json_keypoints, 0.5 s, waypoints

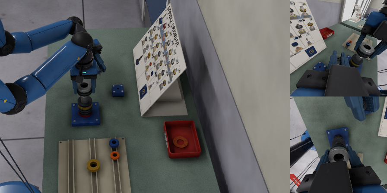R 451 160 1012, 0 0 -100, 100 1 0, 56. L 518 259 1019, 43 -83 -34, -89 -46 0, 14. Base. Camera 451 -1014 2175, 14 69 -71, 99 -13 6
{"right": {"points": [451.6, 159.5, 1131.9, 413.3, 159.3, 1012.0, 489.1, 160.1, 1011.8]}, "left": {"points": [465.8, 359.3, 1060.0, 502.5, 251.2, 1019.3, 533.1, 267.1, 1019.3]}, "base": [0.0, 0.0, 0.000]}

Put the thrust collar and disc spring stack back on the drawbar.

{"right": {"points": [451.5, 159.5, 1123.9, 418.3, 159.4, 1004.0, 484.1, 160.1, 1003.8]}, "left": {"points": [465.7, 359.2, 1059.2, 508.7, 254.3, 1018.5, 526.8, 263.7, 1018.5]}, "base": [0.0, 0.1, 0.000]}
